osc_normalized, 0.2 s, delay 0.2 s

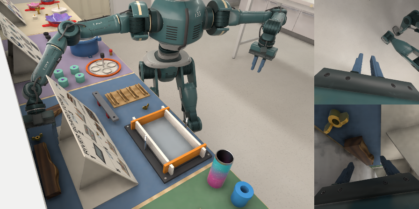R 506 -659 54, 72 11 -69, -22 97 -8, 78. L 322 329 170, 0 0 -100, -82 -58 0, 22. Base. Camera 1131 -419 733, -73 22 -65, 25 97 5

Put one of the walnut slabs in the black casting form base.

[0.005, 0.001, 0.000, 0.000, 0.000, 0.000, -0.41, 0.000, 0.000, 0.000, 0.000, 0.000, 0.000, 0.59, 0.000, 0.000, 0.000]
